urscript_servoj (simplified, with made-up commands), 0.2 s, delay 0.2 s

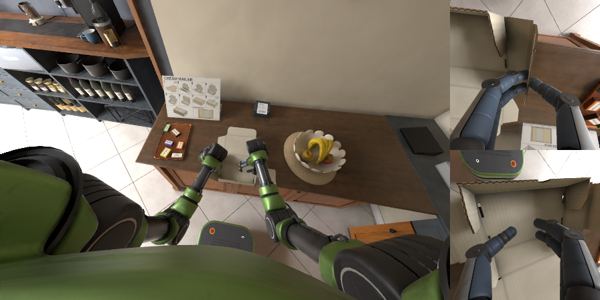R joints -21 11 84 -16 -105 -76, 483 -43 74, -11 37 -92, -2 93 38, 29, tips 0 -23 145, 12 22 147, -12 24 147. L joints -17 -2 100 -38 -99 -72, 483 168 93, 22 -6 -97, -4 100 -7, 0, tips 0 13 142, 12 -1 144, -12 -1 144. Torso joints 764. Base. Camera 100 12 924, 50 9 -86, 18 -98 0
right: servoj([-0.3611, 0.1943, 1.4615, -0.2760, -1.8287, -1.3341])
right: rq_move(196)
right: set_thumb([0.000, -0.023, 0.145])
right: set_index([0.012, 0.022, 0.147])
right: set_middle([-0.012, 0.024, 0.147])
left: servoj([-0.3009, -0.0272, 1.7531, -0.6671, -1.7341, -1.2536])
left: rq_move(255)
left: set_thumb([0.000, 0.013, 0.142])
left: set_index([0.012, -0.001, 0.144])
left: set_middle([-0.012, -0.001, 0.144])
set_torso([0.764])
set_base([0.000, 0.000, 0.0000])

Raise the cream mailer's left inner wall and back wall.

right: servoj([-0.2763, 0.4020, 1.2402, -0.3959, -1.9415, -1.4796])
right: rq_move(162)
right: set_thumb([0.000, -0.032, 0.146])
right: set_index([0.012, 0.031, 0.147])
right: set_middle([-0.012, 0.031, 0.147])
left: servoj([-0.3019, -0.0256, 1.7480, -0.6672, -1.7330, -1.2510])
left: set_thumb([0.000, -0.007, 0.134])
left: set_index([0.012, 0.019, 0.131])
left: set_middle([-0.012, 0.020, 0.129])
set_base([0.000, 0.000, 0.0001])
